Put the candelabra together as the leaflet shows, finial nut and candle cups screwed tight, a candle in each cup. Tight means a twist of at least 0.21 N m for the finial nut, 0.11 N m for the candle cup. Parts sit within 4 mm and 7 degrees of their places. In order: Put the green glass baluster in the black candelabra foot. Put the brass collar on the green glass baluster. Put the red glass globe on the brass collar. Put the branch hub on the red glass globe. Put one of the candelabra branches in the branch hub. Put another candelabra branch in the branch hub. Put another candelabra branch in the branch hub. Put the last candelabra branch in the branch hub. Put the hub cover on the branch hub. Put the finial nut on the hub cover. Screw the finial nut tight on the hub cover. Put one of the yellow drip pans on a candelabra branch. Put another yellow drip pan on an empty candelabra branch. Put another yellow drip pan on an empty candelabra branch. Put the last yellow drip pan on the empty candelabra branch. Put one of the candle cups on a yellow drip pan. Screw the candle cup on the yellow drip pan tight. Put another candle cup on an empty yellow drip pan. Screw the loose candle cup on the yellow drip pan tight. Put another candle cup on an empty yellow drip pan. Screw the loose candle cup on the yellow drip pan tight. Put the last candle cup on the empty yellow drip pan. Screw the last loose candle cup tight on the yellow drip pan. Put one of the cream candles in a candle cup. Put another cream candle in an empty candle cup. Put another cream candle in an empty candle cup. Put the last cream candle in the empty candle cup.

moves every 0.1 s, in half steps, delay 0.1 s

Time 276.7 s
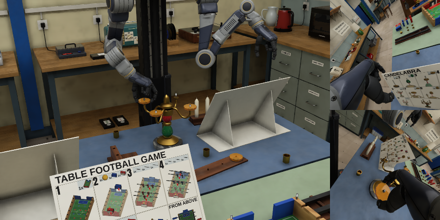C522 R473646639500600500599500513050t515514624i523579626m506579625r490543556l478542551e433599706 L613607668500600499423500564043t515493624i515413626m506456574r490460566l479461560e546614688

Rt500497500i500504500m500504500
Rt500493500i500507500m500507500r500499502l500499501
Rt500490500i500509500m500509500l500498504
Rr500498506l501497504
Rt500496500r500499504l501499505
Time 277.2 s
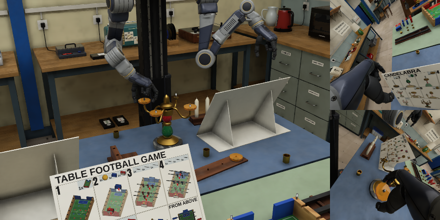C522 R473646639500600500599500513062t515508624i523586626m506585625r490542557l478541551e433599707 L613607668500600499423500564043t515493624i515413626m506456574r490460566l479461560e546614688

Rm501501500
R501488502r500500502l500500503
R501466502r500500502
R491454488r500500502l500500502
R472458461500502500500r500500502
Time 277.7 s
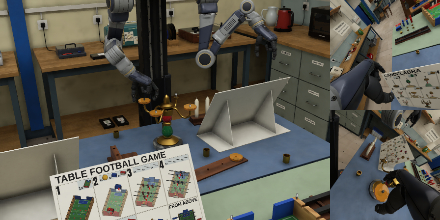C522 R473644640500600500599500513073t515502624i523591626m507590625r490541563l478539558e433599706 L613607668500600499423500564043t515493624i515413626m506456574r490460566l479461560e546614688

R470470434500504500500r500500502
R492484413500504500500
R518494403500504500500r500499501
R535498403501504502500
R544502410501504502500
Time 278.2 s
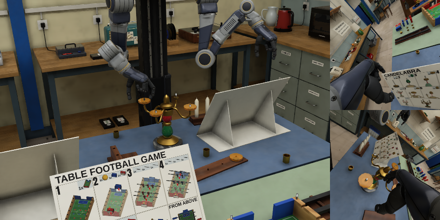C522 R470636621501600499600499510073t515502624i523591626m507590625r490541566l478539559e442612685 L613607668500600499423501564043t515493624i515413626m506456574r490460566l479461560e546614688

R552506413500504500500
R555510416
R556512418498504501500
R558512417497504499500
R561514418497504499500
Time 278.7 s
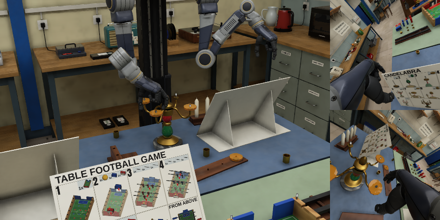C522 R483638598500600501600500507073t515502624i523591626m507590625r490540566l478539559e456615660 L613607668500600499423500564043t515493624i515413626m506456574r490460566l479461560e546614688

R561516420498504501500
R563520424498504501500
R563524424497504499500
R563526424497504499500
R562528428497504499500
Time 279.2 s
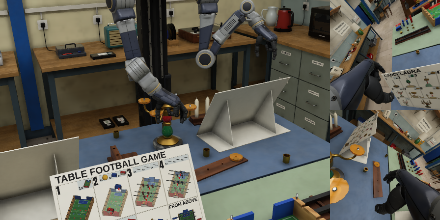C522 R503643574500600501600500503073t515502624i523591626m507590625r490540566l478539559e467610641 L613607668500600499423500564043t515493624i515413626m506456574r490460566l479461560e546614688

R556534435497504499500
R545536446497504499500
R535536456497504499500
R526536468
R515534479
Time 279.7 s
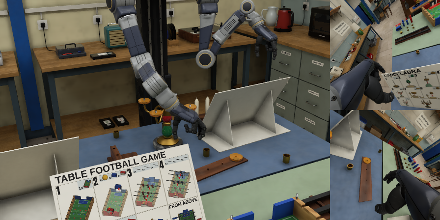C522 R516652558500600501600500501073t515502624i523591626m507590625r490540566l478539559e474602627 L613607668500600499423500564043t515493624i515413626m506456574r490460566l479461560e546614688

R506526489497502499500
hold
R496502501
hold
hold
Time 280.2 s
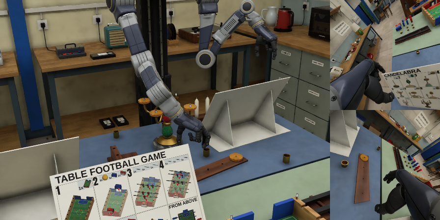C522 R520658553500600500600500499073t515502624i523591626m507590625r490540566l478539559e475600624 L613607668500600499423500564043t515493624i515413626m506456574r490460566l479461560e546614688

B499500503
B496501514
B491502530
B486502546
B482502557
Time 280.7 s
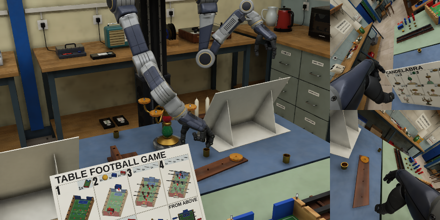C522 R526659556500600500600500504073t515502624i523591626m507590625r490540566l478539559e478600625 L614607675500600500421500561043t515493624i515413626m506456574r490460566l479461560e546614693

B480503564
B480504567
B481503566
B482502559
B485502548
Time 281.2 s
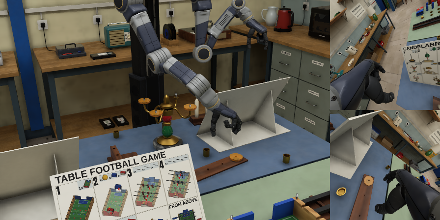C522 R556658579500600499596500527073t515502624i523591626m507590625r490540566l478539559e493600634 L614607716500600499408500540043t515493624i515413626m506456574r490460566l479461560e544614716

B490502534
B495501518
hold
hold
hold
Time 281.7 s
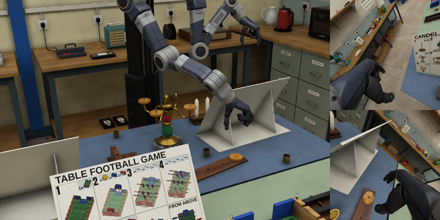C522 R568658592500600499593500538073t515502624i523591626m507590625r490540566l478539559e499600639 L610607734500600499405501530043t515493624i515413626m506456574r490460566l479461560e541614726

hold
hold
hold
hold
hold
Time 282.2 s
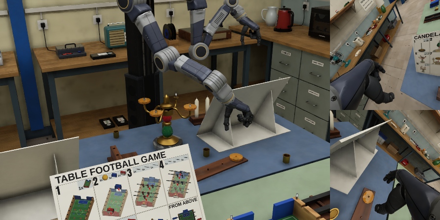C522 R568658591500600499593500538073t515502624i523591626m507590625r490540566l478539559e499600639 L610607733500600500405501530043t515493624i515413626m506456574r490460566l479461560e541614726

hold
R498500501 L498500501
R496510501e501510497 L496510501e500510500
R497526503e501526497 L497526503e502528499
R497540503e501538497 L496542501e496540506
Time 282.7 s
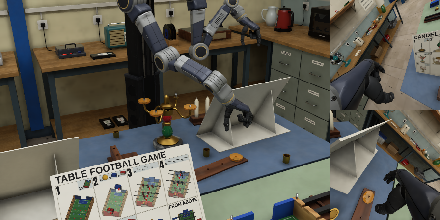C522 R568659591500600500593500538073t515502624i523591626m507590625r490540566l478539559e499601639 L610608733500600500405500530043t515493624i515413626m506456574r490460566l479461560e540615726

R498548501e503540497 L498550501e485546517
R500548500e503538497 L498548501e487544516
R498540501e501538497 L496542501e497542503
R496536501e501540497 L496538501e504540494
R496528501e502540499 L498528501e518536476
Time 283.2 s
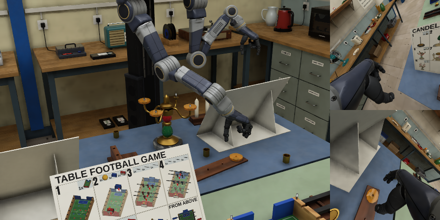C522 R568671591500600500593500538073t515502624i523591626m507590625r490540566l478539559e499612639 L610620733500600500405500530043t515493624i515413626m506456574r490460566l479461560e538627729

R498514501e502524499 L498512501e520522475
Le508506488
hold
hold
hold
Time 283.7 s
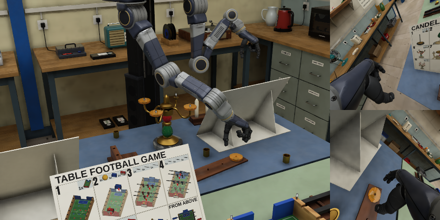C522 R568676591500600500593500537073t515502624i523591626m507590625r490540566l478539559e499617639 L610625733500600500405501530043t515493624i515413626m506456574r490460566l479461560e541631726

R499516503
R500532504
R499534503
R498526501500500500500
R498514501
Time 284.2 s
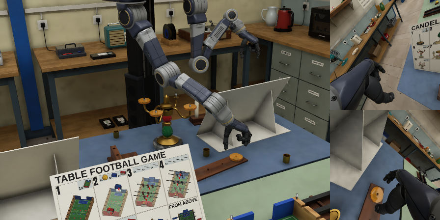C522 R568681592500600500593500538073t515502624i523591626m507590625r490540566l478539559e499617638 L610625733500600500405500530043t515493624i515413626m506456574r490460566l479461560e541631726

hold
hold
hold
R500516500
R503532497501500497500
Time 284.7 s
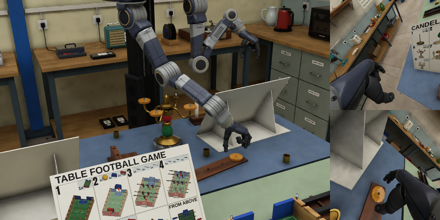C522 R568683592500600500593500538073t515502624i523591626m507590625r490540566l478539559e499617638 L610625733500600500405500530043t515493624i515413626m506456574r490460566l479461560e541631726

R502536495
R499532498
R500524500
R498518501
hold
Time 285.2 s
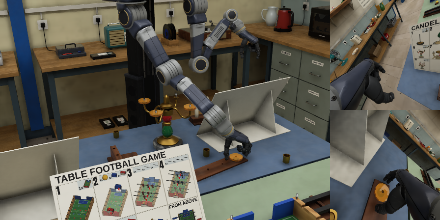C522 R569692591501600500593499538073t515502624i523591626m507590625r490540566l478539559e501613632 L610625733500600500405500530043t515493624i515413626m506456574r490460566l479461560e541631726

hold
hold
R499500503
hold
hold
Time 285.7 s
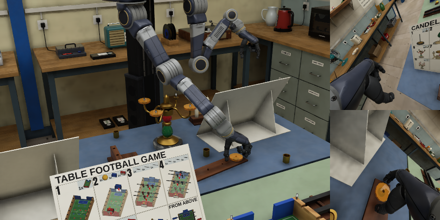C522 R569693591501600500593499538073t515502624i523591626m507590625r490540566l478539559e501612631 L610625733500600500405500530043t515493624i515413626m506456574r490460566l479461560e541631726

Rt500504500i500497500m500496500
Rt500512500i500489500m500488500
R496498501t500512500i500489500m500488500
Rt500511500i500489500m500488500
Rt500509500i500495500m500495500
Rt500502500i500499500m500498500
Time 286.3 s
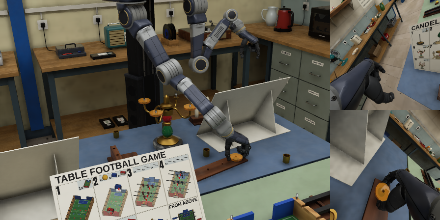C522 R569693590501600500593499538052t515513625i523581626m507580626r490540566l478539559e501612631 L610625733500600500405500530043t515493624i515413626m506456574r490460566l479461560e541631726

Rt500511498i500496499m500495498r500501498l501500498
Rt501519497i499492499m499491497r500500497
Rt501521496i499490498m499490497r500500497l501500497
Rt502523496i499488498m500488497r500500497
Rr500500497l500500498
R499496503r500500497l500500498
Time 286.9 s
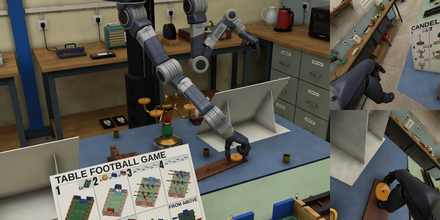C522 R569693590501600500593499538049t515514624i524578625m506578625r490540562l479539556e501612631 L610625733500600500405500530043t515493624i515413626m506456574r490460566l479461560e541631726

R499492503r500500497l500501498
R498472501
R498446501t501523496r500501497l500501498
R496418501
R496402501
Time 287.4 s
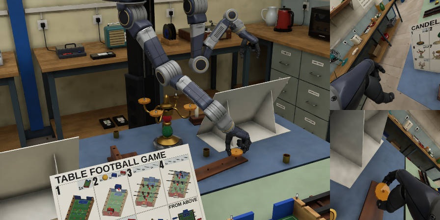C522 R569687590501600500593499538049t515514624i524578625m507577625r490540558l479541553e500614635 L610625733500600500405500530043t515493624i515413626m506456574r490460566l479461560e541631726

R499392503r499501499l500501498
R499388503
R499394503 L498500501
R501402502t502523496r500502499
R500414500
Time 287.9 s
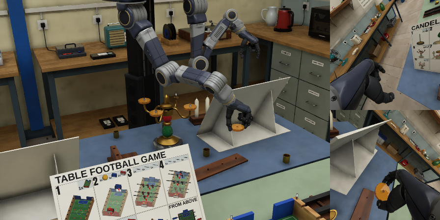C522 R569659591501600500593499538049t515514624i524578625m507578625r490542556l478542551e500616639 L610625733500600500405500530043t515493624i515413626m506456574r490460566l479461560e541631726

R497428499
R497444499
R497458499
R497478499
R498492501
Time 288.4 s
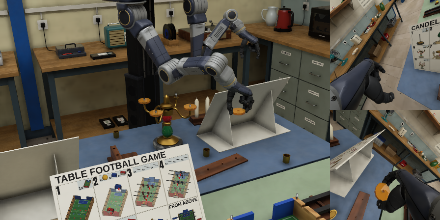C522 R569641591501600500593499538049t515514624i524578625m507577625r490543556l478542551e503613636 L610625733500600500405500530043t515493624i515413626m506456574r490460566l479461560e541631726

hold
hold
R498494501 L498494501e501496497
R498482501e507480502 L498482501e501484497
R496464501e507464502 L498466501e503468497
R497452503e504456499 L496452501e510456487
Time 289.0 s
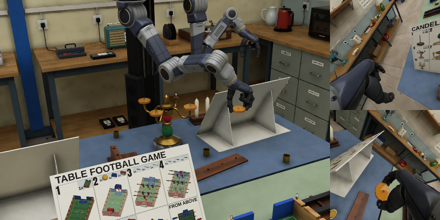C522 R569639590501600500593499538049t515514624i524578625m507577625r490543556l478542551e504611636 L610623733500600500405500530043t515493624i515413626m506456574r490460566l479461560e541630726

R496446501e503454497 L497446503e518452480
R498452501e503454497 L498452501e509456490
R498456501e501456497 L498458501e501458497
R498464501e499458498 L498464501e492462507
R498476501e498464501 L499476503e479470523
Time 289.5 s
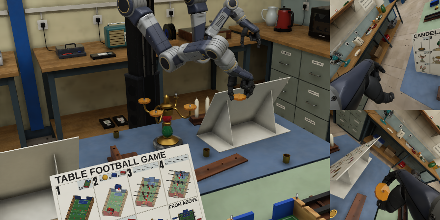C522 R569624590501600500593499538049t515514624i524578625m507577625r490543556l478542551e505599636 L610609733500600500405501530043t515493624i515413626m506456574r490460566l479461560e543618723

Le483486517
R497498503 L496498501
hold
hold
hold
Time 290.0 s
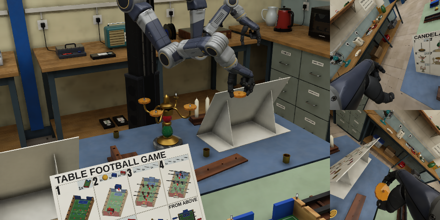C522 R569623591501600500593499538049t515514624i524578625m507577625r490543556l478542551e504595637 L610607733500600500405500530043t515493624i515413626m506456574r490460566l479461560e541614726

R475488525500504500500
R452480549500506500500
R436484566500508500500
R426490574500510500500
R423498577501510502500
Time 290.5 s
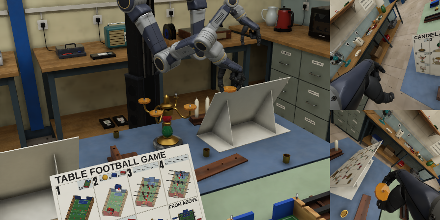C522 R561620599501600500594499534049t515514624i524578625m507577625r490543556l478542551e499602644 L610607733500600500405500530043t515493624i515413626m506456574r490460566l479461560e541614726

R424504579503508501500
R424508581503508501500
R424510581501508502500
R424512579501508502500
R422514580503508501500
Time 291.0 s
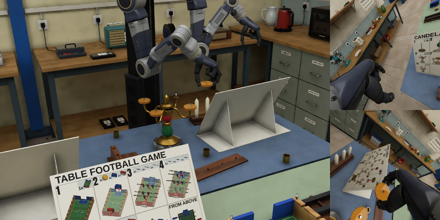C522 R538622623501600499597500525049t515514624i524578625m507577625r490543556l478542551e478613660 L610607733500600500405500530043t515493624i515413626m506456574r490460566l479461560e541614726

R422514580502508499500
R425514578500508500500
R430516573501508502500
R434518567501506502500
R443518559502506499500e385450541
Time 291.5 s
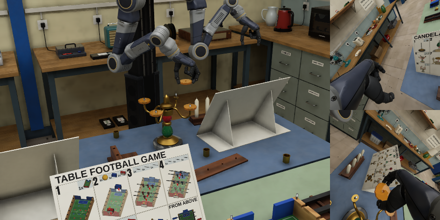C522 R518626643500600500599500517049t515514624i524578625m507577625r490543556l478542550e444612676 L610607733500600500405500530043t515493624i515413626m506456574r490460566l479461560e541614726

R454518548502506499500e402446534
R465518537501504502500
R473516525501504502500
R486510514
hold
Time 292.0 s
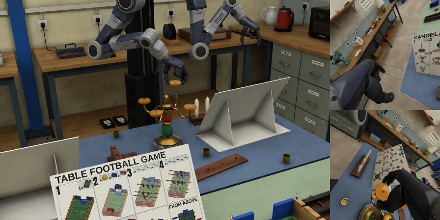C522 R508631654499600501599500513049t515514624i524578625m507577625r490543556l478542551e420599685 L610607733500600500405500530043t515493624i515413626m506456574r490460566l479461560e541614726

hold
hold
hold
R499522498
R501542497
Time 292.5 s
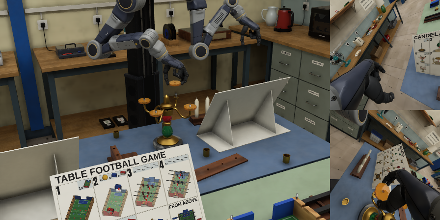C522 R508632654500600500599500513049t515514624i524578625m507577625r490543556l478542550e419598686 L610607733500600500405500530043t515493624i515413626m506456574r490460566l479461560e541614726

R501540497
R502530499
R500516500
R498504501t503523496i498488499
hold
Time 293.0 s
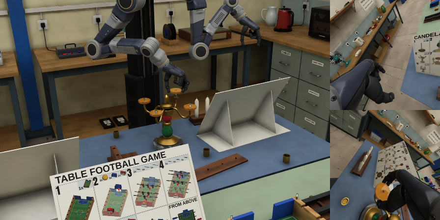C522 R509640653499600501599500513049t515514624i524578625m507577625r490543556l478542550e418598686 L610607733500600500405500530043t515493624i515413626m506456574r490460566l479461560e541614726

hold
R498502501499502498500
R498506501
R498510501
R499510503
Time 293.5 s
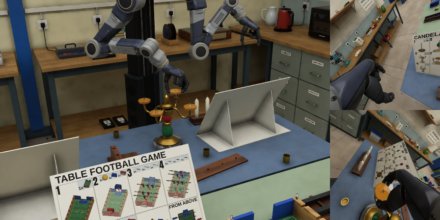C522 R509641653500600500599500512049t517514624i524578626m506577625r490543556l478542550e418597686 L610607733500600500405500530043t515493624i515413626m506456574r490460566l479461560e541614726

R499510503
R498510501
R498510501
R499510503t500523496
R499510503
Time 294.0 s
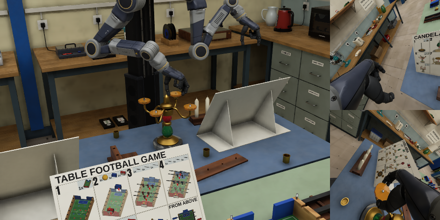C522 R509644653500600500599500512049t517514624i524578626m506577625r490543556l478542550e417597686 L610607733500600500405500530043t515493624i515413626m506456574r490460566l479461560e541614726

R498510501
R498508501
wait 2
Rt501516498i499492499m500492499
Rt500505500i500498500m500498500
Rt500499500i500501500m500501500
Rt500498500i500502500m500502500
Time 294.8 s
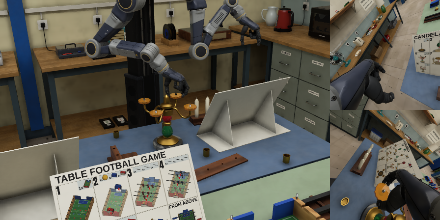C522 R509646653500600500599500512049t515514624i524578626m506577625r490543556l478542550e417597686 L610607733500600500405500530043t515493624i515413626m506456574r490460566l479461560e541614726

Rt500497500i500503500m500503500
Rt500496500i500505500m500505500
Rt500491500i500511500m500511500r500499502l500499501
Rr500498506l500498505
Rr500498504l500498504
Rr500499506l501499506
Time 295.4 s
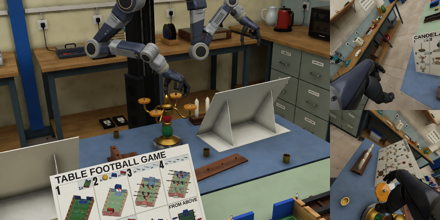C522 R509646653500600500599500512072t515503625i524590626m506590626r490541560l478540554e417597686 L610607733500600500405500530043t515493624i515413626m506456574r490460566l479461560e541614726

R498494501r500499505
R498474501l501500504
R499452498r500500502l500500502
R501430491500506500500t500501500r500500501
R504416483500514500500
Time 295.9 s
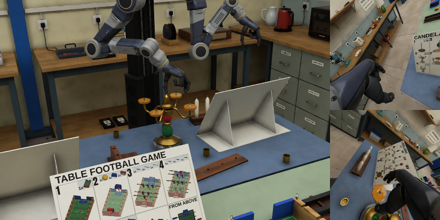C522 R509641653500600500599500512074t515502624i524591626m506591625r490540565l479539559e418597686 L610607733500600500405500530043t515493624i515413626m506456574r490460566l479461560e541614726

R507414469500524500500
R510420455501530502500
R514434447501532502500
R516448442500534500500
R515460440500534500500
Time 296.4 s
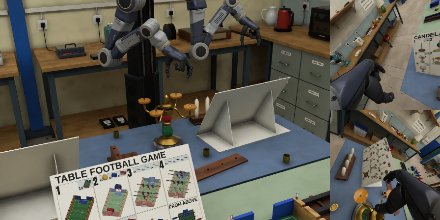C522 R512618642500600500599500486073t515503624i524591626m506591625r490540566l478539559e433607682 L610607733500600500405500530043t515493624i515413626m506456574r490460566l479461560e541614726

R515468440500532500500
R514474441498532501500
R514478441498534501500
R514482443500534500500
R513486446500532500500
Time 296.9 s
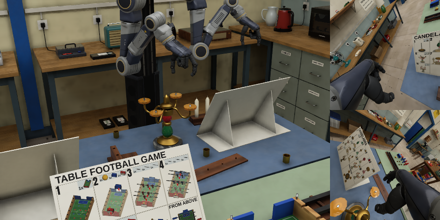C522 R517610625500600500589500455073t515503624i524591626m506591625r490540566l478539559e454615672 L610607733500600500405500530043t515493624i515413626m506456574r490460566l479461560e541614726

R511490451498530501500
R509494456498528501500
R508496465500524500500
R504498473500520500500
R504498481498516501500
